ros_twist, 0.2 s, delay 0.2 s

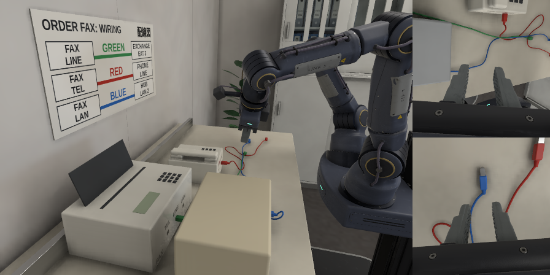R 489 -261 86, 0 0 -100, -99 -14 0, 28. L 448 288 242, 15 -52 -84, 1 -85 53, 32. Base. Camera 373 1021 492, 24 -91 -34, -97 -26 2

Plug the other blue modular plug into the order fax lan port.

right_twist: {linear: {x: -0.003, y: -0.039, z: -0.043}, angular: {x: 0.02, y: -0.03, z: -0.16}}
right_gripper: {position: 0.028}
left_twist: {linear: {x: -0.078, y: -0.069, z: 0.067}, angular: {x: -0.37, y: 0.01, z: 0.02}}
left_gripper: {position: 0.035}
cmd_vel: {linear: {x: 0.000, y: 0.000}, angular: {z: 0.00}}
